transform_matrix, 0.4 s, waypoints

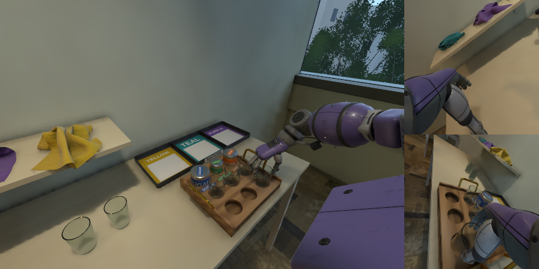R 364 -551 889, 0 0 -100, 63 78 0, 55, tips 15 12 124, 24 82 126, 6 83 125, -10 42 56. L 384 454 1003, 0 0 -100, -100 1 0, 96, tips 15 12 123, 21 -106 124, 4 -106 125, -13 -107 122. Base. Head -41 29. Camera 160 -60 1321, 65 -58 -49, -66 -75 0
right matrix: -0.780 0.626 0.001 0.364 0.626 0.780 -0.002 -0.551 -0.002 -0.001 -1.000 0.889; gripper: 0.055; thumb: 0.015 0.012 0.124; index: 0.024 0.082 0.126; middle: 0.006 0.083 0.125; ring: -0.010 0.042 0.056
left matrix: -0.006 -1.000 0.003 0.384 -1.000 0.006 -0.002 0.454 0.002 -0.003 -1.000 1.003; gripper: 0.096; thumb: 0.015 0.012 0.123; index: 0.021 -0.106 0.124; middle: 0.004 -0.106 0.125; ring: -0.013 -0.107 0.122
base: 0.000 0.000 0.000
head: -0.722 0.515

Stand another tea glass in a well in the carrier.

right matrix: -0.780 0.626 0.002 0.364 0.626 0.780 -0.002 -0.549 -0.003 0.000 -1.000 0.889; gripper: 0.041; thumb: 0.016 0.012 0.124; index: 0.024 0.081 0.126; middle: 0.006 0.082 0.125
left matrix: -0.006 -1.000 0.003 0.384 -1.000 0.006 -0.002 0.455 0.002 -0.003 -1.000 1.003
